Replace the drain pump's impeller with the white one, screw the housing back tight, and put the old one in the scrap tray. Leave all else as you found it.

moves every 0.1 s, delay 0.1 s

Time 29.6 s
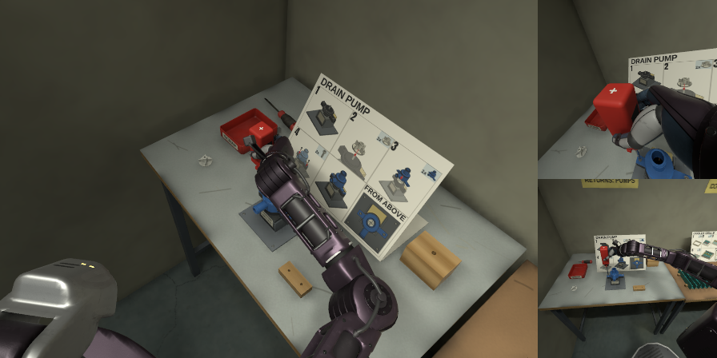C550 R494662408446560559574501567036t512514604i518563606m503563605r489563602l476584588e535655312

hold
hold
hold
hold
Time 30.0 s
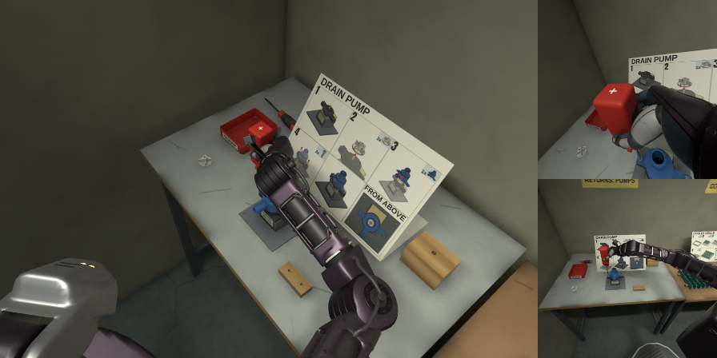C550 R494662408446560559574501567036t512513604i518563606m503563605r489563602l476584588e535655312

hold
hold
hold
hold
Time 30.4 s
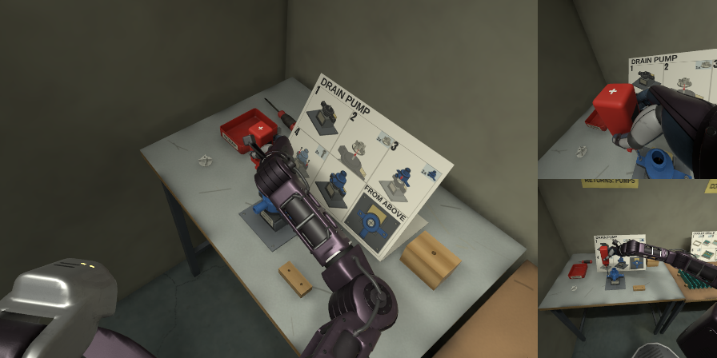C550 R494662408446560559574501567036t512513604i518563606m503563605r489563602l476584588e535655312

hold
hold
hold
hold
